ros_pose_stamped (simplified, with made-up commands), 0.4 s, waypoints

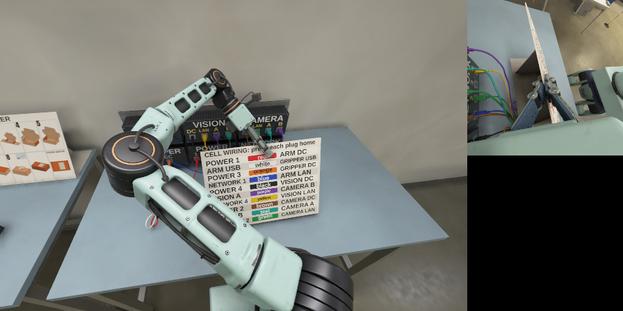R 452 -55 250, -41 -58 -70, -86 -1 51, 2. Base. Head -8 45. Camera 1 123 704, 70 -10 -71, -14 -99 0
pose: {position: {x: 0.4520, y: -0.0546, z: 0.2503}, orientation: {x: 0.711, y: -0.588, z: 0.030, w: 0.384}}
gripper: {position: 0.0023}
base: {forward: 0.0000, left: 0.0000, turn_left: 0.000}
head: {pan: -0.139, tilt: 0.787}

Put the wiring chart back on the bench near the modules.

pose: {position: {x: 0.4570, y: -0.0542, z: 0.2438}, orientation: {x: 0.711, y: -0.589, z: 0.034, w: 0.383}}
gripper: {position: 0.0003}
head: {pan: -0.140, tilt: 0.789}
